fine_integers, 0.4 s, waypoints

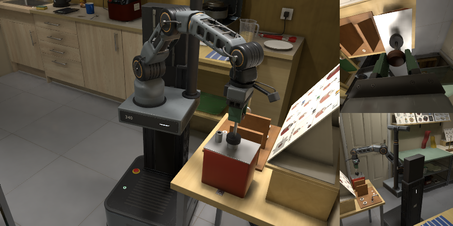R 375 439 276, 0 0 -100, 99 -16 0, 40. Base. Camera 1191 515 748, -81 -29 -51, -35 94 1
37480,43862,27629,23881,20374,22,4032,0,0,0

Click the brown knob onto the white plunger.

37467,43928,25366,23875,20364,24,5432,0,2,-1
